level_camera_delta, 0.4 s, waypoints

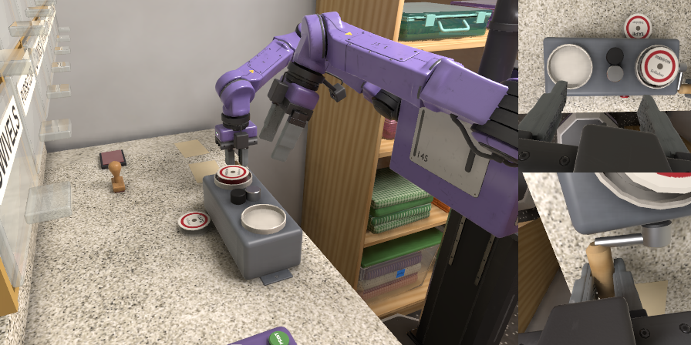R -55 470 897, 0 100 0, -92 0 -39, 23. L 30 304 689, -38 92 -9, -23 0 97, 84. Camera 1405, 0 47 88, 100 -1 0

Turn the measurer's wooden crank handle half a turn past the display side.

R493458497500500500497 L501499501500500500500
